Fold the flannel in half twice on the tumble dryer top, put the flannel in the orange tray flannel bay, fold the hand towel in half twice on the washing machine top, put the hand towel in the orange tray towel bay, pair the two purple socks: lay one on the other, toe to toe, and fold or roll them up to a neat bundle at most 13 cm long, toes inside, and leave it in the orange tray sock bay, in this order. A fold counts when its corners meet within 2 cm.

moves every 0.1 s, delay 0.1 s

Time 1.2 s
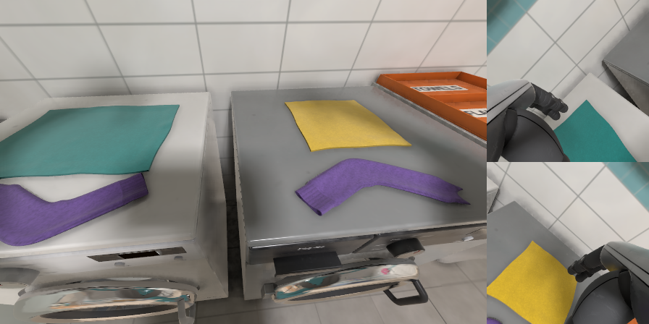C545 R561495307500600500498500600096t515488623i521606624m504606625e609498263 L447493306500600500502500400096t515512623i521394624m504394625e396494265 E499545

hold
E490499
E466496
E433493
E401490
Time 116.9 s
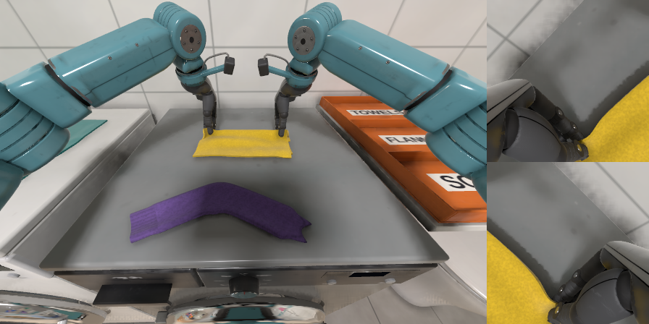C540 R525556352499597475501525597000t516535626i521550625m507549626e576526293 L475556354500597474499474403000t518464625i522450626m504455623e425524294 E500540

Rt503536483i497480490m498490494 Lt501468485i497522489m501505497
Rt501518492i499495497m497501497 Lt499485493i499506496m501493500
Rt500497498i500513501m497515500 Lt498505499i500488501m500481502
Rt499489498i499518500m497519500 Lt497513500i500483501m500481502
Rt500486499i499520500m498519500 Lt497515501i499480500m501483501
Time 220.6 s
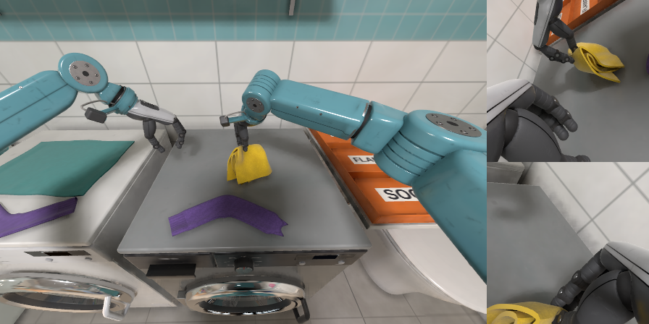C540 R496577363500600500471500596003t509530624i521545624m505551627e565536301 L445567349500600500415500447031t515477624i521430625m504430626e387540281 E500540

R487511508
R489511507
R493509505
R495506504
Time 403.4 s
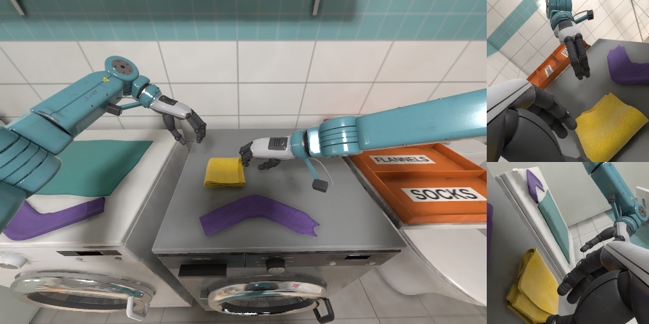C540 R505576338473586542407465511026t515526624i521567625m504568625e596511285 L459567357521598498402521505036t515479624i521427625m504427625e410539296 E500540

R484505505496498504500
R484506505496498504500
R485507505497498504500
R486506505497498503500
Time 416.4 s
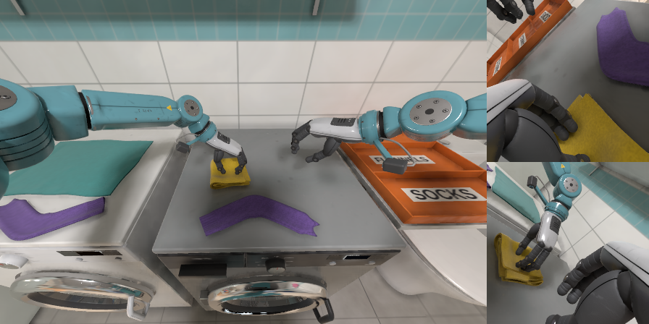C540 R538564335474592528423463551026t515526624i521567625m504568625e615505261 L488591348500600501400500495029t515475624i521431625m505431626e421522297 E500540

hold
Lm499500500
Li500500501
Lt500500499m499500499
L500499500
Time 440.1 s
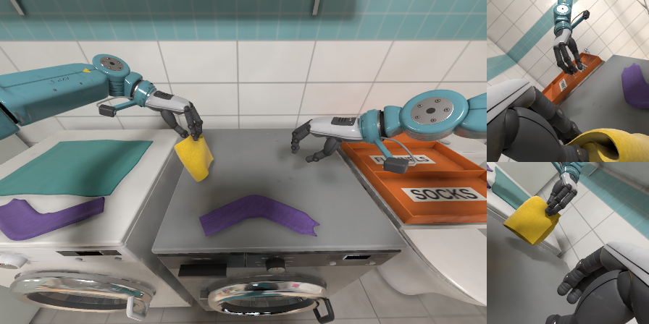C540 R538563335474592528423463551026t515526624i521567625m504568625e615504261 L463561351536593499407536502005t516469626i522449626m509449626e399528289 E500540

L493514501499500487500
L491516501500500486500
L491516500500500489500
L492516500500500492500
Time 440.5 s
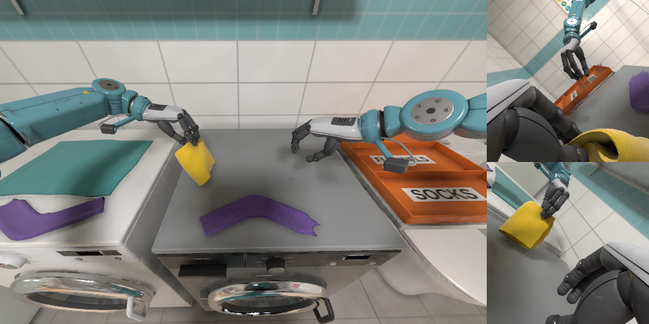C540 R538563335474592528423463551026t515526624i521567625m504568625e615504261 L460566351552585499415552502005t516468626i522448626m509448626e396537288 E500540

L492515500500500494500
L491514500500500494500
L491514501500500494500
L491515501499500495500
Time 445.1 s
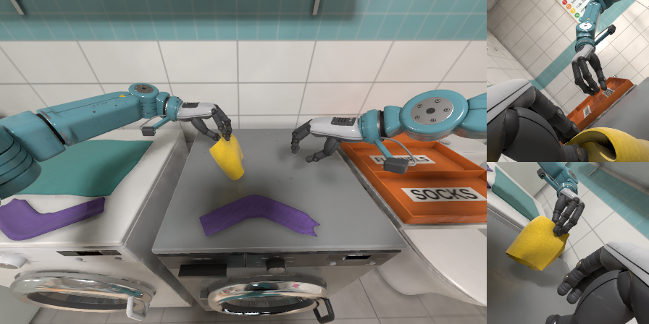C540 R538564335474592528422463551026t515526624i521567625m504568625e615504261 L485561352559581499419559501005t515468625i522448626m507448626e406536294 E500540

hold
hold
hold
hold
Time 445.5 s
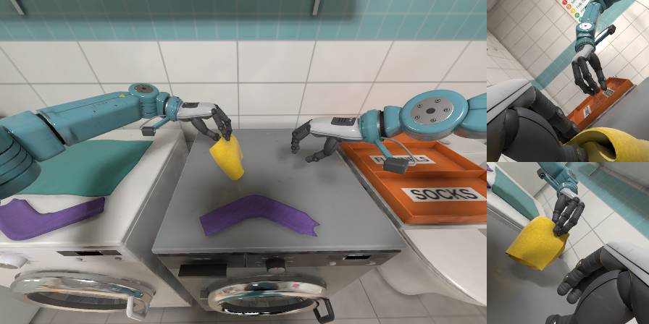C540 R538564335474592528423463551026t515526624i521567625m504568625e615504261 L485561352559581499419559501005t515468625i522448626m507448626e406536294 E500540

hold
hold
hold
L500502500500500496500
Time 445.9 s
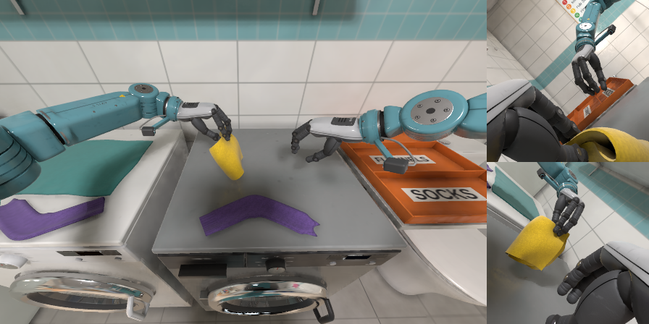C540 R538564335474592528423463551026t515526624i521567625m504568625e615504261 L485561352559581499419559501005t515468625i522448626m507448626e406536294 E500540

L501504501500500492500
L500507502500499488500
L500507502501498484500
L500509502500498482500
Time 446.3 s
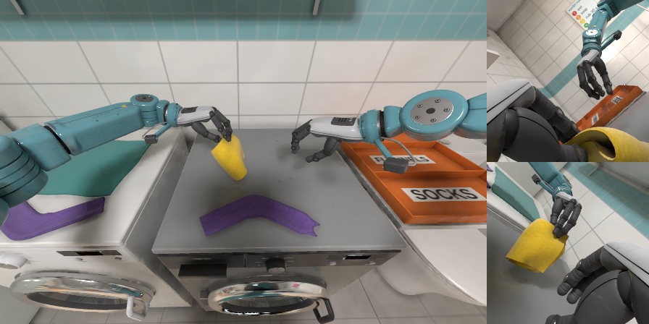C540 R538564335474592528423463551026t515526624i521567625m504568625e615504261 L486563353571570501430571501005t515467625i522448626m507447627e404544293 E500540

L501510502500498481500
L501510502500498481500
L501509501500498482500
L501507501500498486500
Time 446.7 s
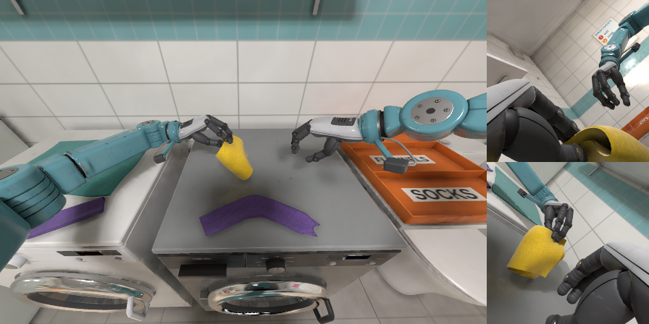C540 R538564335474592528423463551026t515526624i521567625m504568625e615504261 L487566354587549503451587499005t515466625i522447627m508446627e405557291 E500540

L501505501500499490500
L500502501
L500501500500500498500
hold
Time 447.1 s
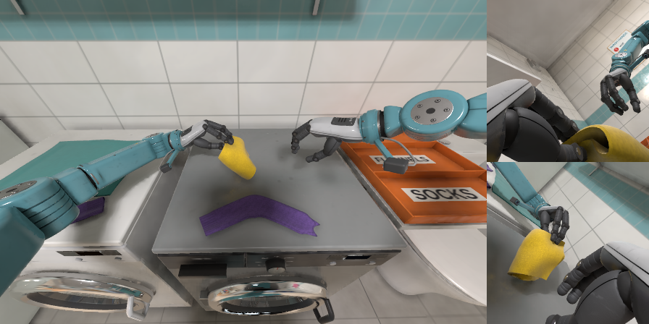C540 R538563335474592528423463551026t515526624i521567625m504568625e615504261 L487567354591541504459591499005t515466625i522446627m508446627e407562291 E500540

hold
hold
hold
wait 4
L501499503
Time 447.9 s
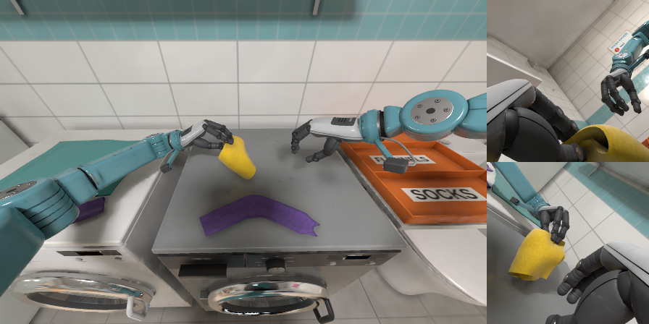C540 R538564335474592528423463551026t515526624i521567625m504568625e615504261 L487567354591541504459591498005t515466625i522446627m508446627e407562291 E500540

L503497506
L506495510
L508493514
L509493517501499500500
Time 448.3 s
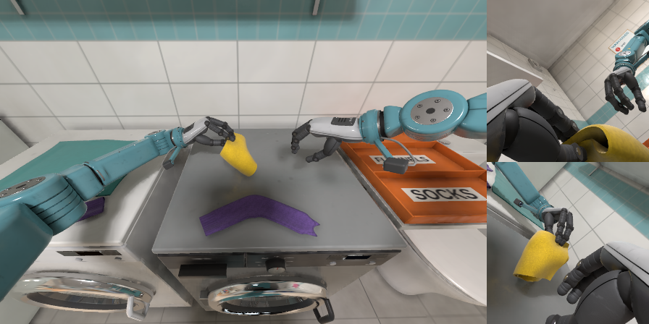C540 R538564335474592528423463551026t515526624i521567625m504568625e615504261 L489565358591540504460591498005t515466625i522446627m508446627e412560294 E500540

L510494519
L509496518
L508498517
L507498514
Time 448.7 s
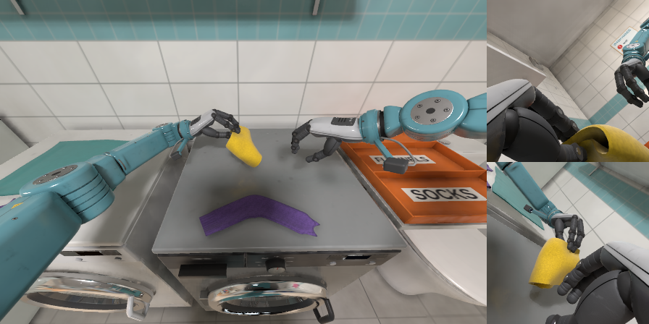C540 R538564335474592528422463551026t515526624i521567625m504568625e615504261 L493564366591541505459591499005t515466625i522446627m508446627e427557299 E500540

L506499507e540492505
hold
hold
hold
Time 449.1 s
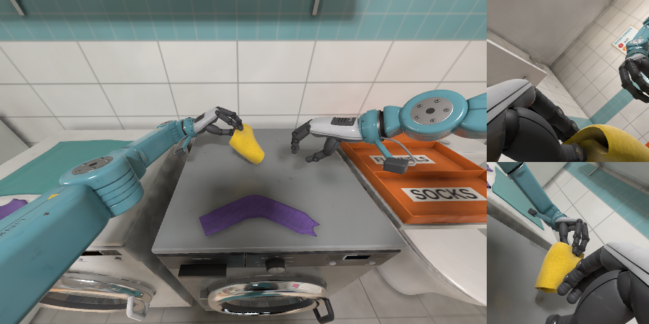C540 R538564335474592528422463551026t515526624i521567625m504568625e615504261 L494563368591541505459591499005t515466625i522446627m508446627e438555300 E500540

hold
hold
hold
hold
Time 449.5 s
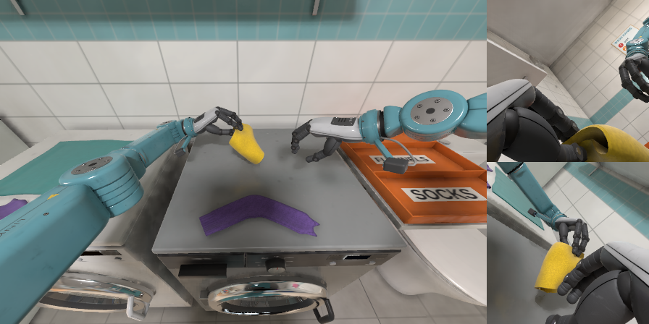C540 R538564335474592528422463551026t515526624i521567625m504568625e615504261 L494563368591541505459591499005t515466625i522446627m508446627e437555300 E500540

hold
hold
hold
hold
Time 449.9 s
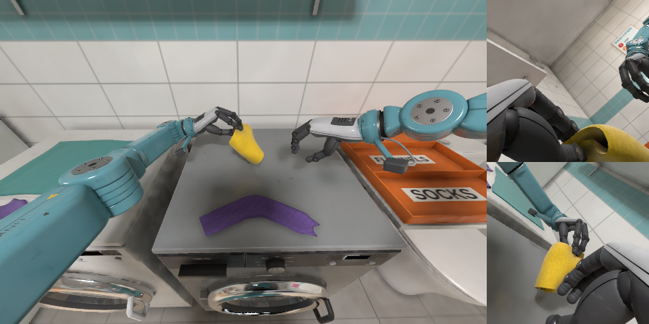C540 R538564335474592528423463551026t515526624i521567625m504568625e615504261 L494563368591541505459591499005t515466625i522446627m508446627e437555300 E500540

hold
hold
hold
hold
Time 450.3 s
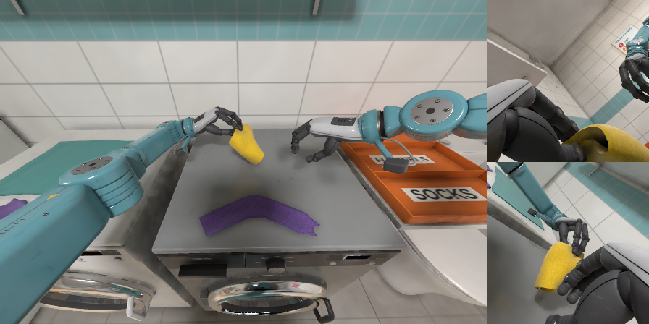C540 R538564335474592528423463551026t515526624i521567625m504568625e615504261 L494563368591541505459591499005t515466625i522446627m508446627e437555300 E500540

L500503500
L500506499499500500500
L498510498
L496512497e489507498
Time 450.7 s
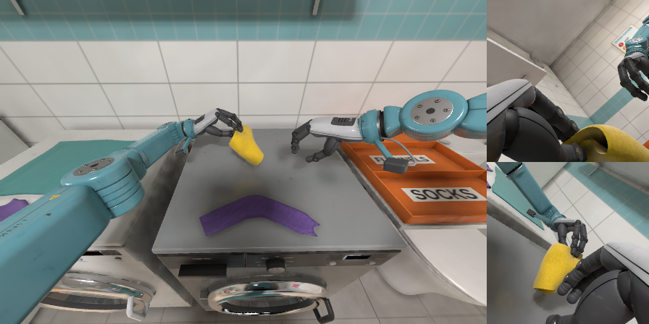C540 R538564335474592528423463551026t515526624i521567625m504568625e615504261 L494566367591541505459591498005t515466625i522446627m508446627e438556300 E500540

L492513495
L489512493
L486509491
L485506490
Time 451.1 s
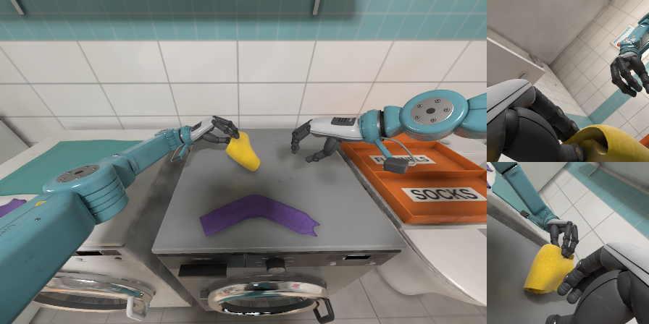C540 R538563335474592528423463551026t515526624i521567625m504568625e615504261 L490571365591541505459591498005t515466625i522446627m508446627e426559298 E500540

L485504490
L485505490
L485505489e477507490
L485505488500500501500
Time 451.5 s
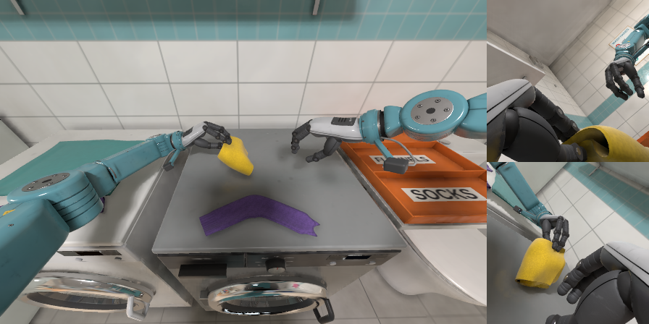C540 R538564335474592528423463551026t515526624i521567625m504568625e615504261 L483573360591541505459591498005t515466625i522446627m508446627e414562294 E500540

L485505489
L485504489500501501500
L486504490499501501500
L488504491499500501500
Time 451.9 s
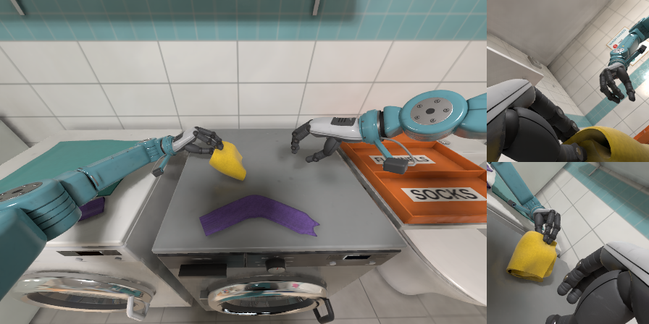C540 R538564335474592528423463551026t515526624i521567625m504568625e615504261 L477575356590543504457590498005t515466625i522446627m508446627e406563290 E500540

L492503494500500501500
L494501496
hold
hold
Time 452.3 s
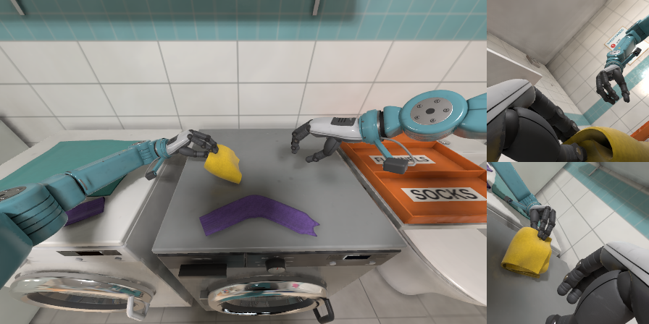C540 R538564335474592528423463551026t515526624i521567625m504568625e615504261 L474576354590544504456590498005t515466625i522446627m508446627e402563288 E500540

L500500500
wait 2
L501496500500499503500
L503490501499497505500
L505483502499495508500
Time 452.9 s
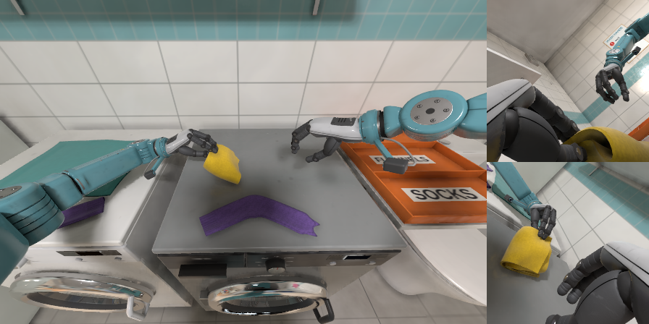C540 R538564335474592528422463551026t515526624i521567625m504568625e615504261 L475574354588547506453588496005t515466625i522446627m508446627e400561288 E500540

L508479505499494510500
L514478508499493513500
L519480509498492515500
L518484510497491514500
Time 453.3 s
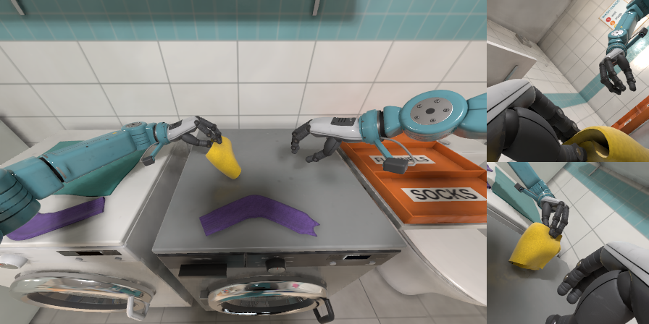C540 R538564335474592528423463551026t515526624i521567625m504568625e615504261 L480566357577563513438578489005t515466625i522447626m508446627e397550288 E500540

L516489511496489513500
L516492512496488513500
L517493512495488512500
L519495512495488512500
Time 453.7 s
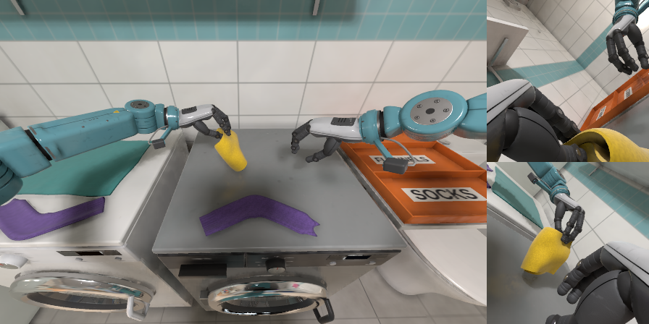C540 R538564335474592528423463551026t515526624i521567625m504568625e615504261 L486563363561577519428564473005t514467625i522448626m508447627e400537290 E500540

L521496513495488512500
L522496515495488512500
L521496517495487512500
L520496516496488511500
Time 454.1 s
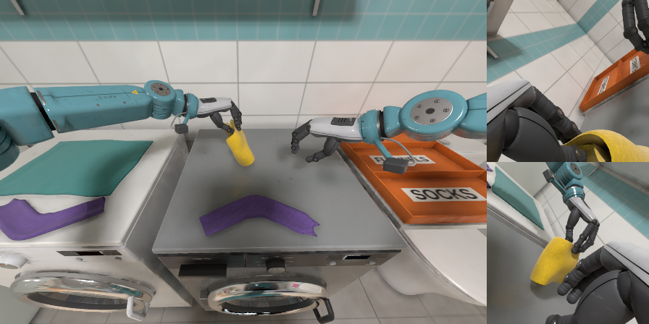C540 R538564335474592528422463551026t515526624i521567625m504568625e615504261 L495562369543588522424548456005t513468625i522449626m507447627e412521294 E500540

L518497515496490510500
L514498512497493507500
L509499508498495505500
L504500503499497503500
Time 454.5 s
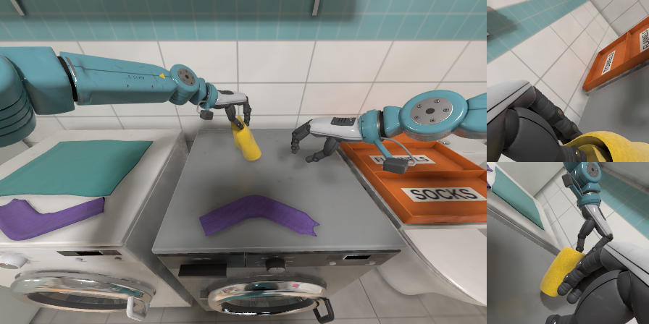C540 R538564335474592528423463551026t515526624i521567625m504568625e615504261 L500561374531593522425538445005t512468625i522450626m507447626e426513295 E500540

L502499501
hold
L500500500
hold
